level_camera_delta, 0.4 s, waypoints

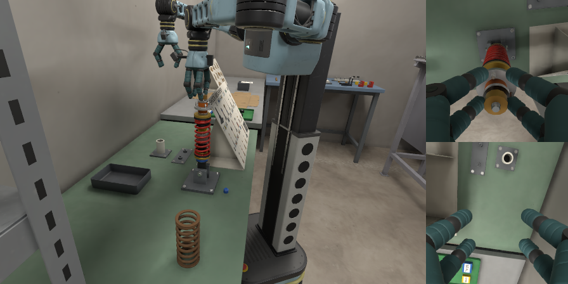R -189 113 1087, 0 100 0, -100 0 2, 50, tips 19 -33 131, 19 33 131, -19 33 131, -19 -33 131. L -45 172 780, 0 100 0, 31 0 95, 17, tips 18 17 131, 19 -16 131, -19 -20 132, -19 18 131. Base. Camera 511, 1 40 92, 100 -3 0

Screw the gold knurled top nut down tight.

R500500500500500500501t500500499i500500500m500500500r500500500 L512500512501603500500t500500500i500500500m500517494r500484494 B500500500
